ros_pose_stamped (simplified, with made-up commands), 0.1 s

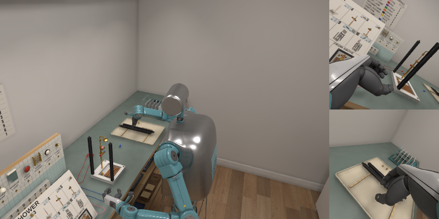R 549 -343 125, 23 7 -97, 24 -97 -2, 29, tips 15 25 124, 21 69 126, 4 69 125. L 348 303 111, 36 -89 -26, -93 -38 0, 31, tips 15 -23 125, 21 -70 125, 4 -70 125. Base. Camera -190 1142 1125, 28 -85 -46, -94 -34 6
right_pose: {position: {x: 0.5494, y: -0.3425, z: 0.1249}, orientation: {x: -0.986, y: -0.117, z: -0.120, w: 0.023}}
right_gripper: {position: 0.0295}
right_thumb: {thumb_x: 0.0151, thumb_y: 0.0246, thumb_z: 0.1241}
right_index: {index_x: 0.0208, index_y: 0.0688, index_z: 0.1256}
right_middle: {middle_x: 0.0037, middle_y: 0.0693, middle_z: 0.1254}
left_pose: {position: {x: 0.3479, y: 0.3027, z: 0.1110}, orientation: {x: 0.659, y: -0.442, z: 0.504, w: 0.340}}
left_gripper: {position: 0.0312}
left_thumb: {thumb_x: 0.0154, thumb_y: -0.0233, thumb_z: 0.1247}
left_index: {index_x: 0.0209, index_y: -0.0695, index_z: 0.1251}
left_middle: {middle_x: 0.0043, middle_y: -0.0696, middle_z: 0.1252}
base: {forward: 0.0000, left: 0.0000, turn_left: 0.000}

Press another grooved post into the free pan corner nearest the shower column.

right_pose: {position: {x: 0.5466, y: -0.3694, z: 0.1117}, orientation: {x: -0.993, y: -0.079, z: -0.082, w: 0.010}}
right_gripper: {position: 0.0288}
right_thumb: {thumb_x: 0.0151, thumb_y: 0.0256, thumb_z: 0.1241}
right_index: {index_x: 0.0208, index_y: 0.0684, index_z: 0.1256}
right_middle: {middle_x: 0.0037, middle_y: 0.0683, middle_z: 0.1254}
left_pose: {position: {x: 0.3479, y: 0.3028, z: 0.1109}, orientation: {x: 0.659, y: -0.442, z: 0.504, w: 0.340}}
left_gripper: {position: 0.0311}
left_thumb: {thumb_x: 0.0156, thumb_y: -0.0233, thumb_z: 0.1247}
left_index: {index_x: 0.0209, index_y: -0.0698, index_z: 0.1252}
left_middle: {middle_x: 0.0043, middle_y: -0.0693, middle_z: 0.1248}
base: {forward: 0.0002, left: -0.0002, turn_left: 0.000}
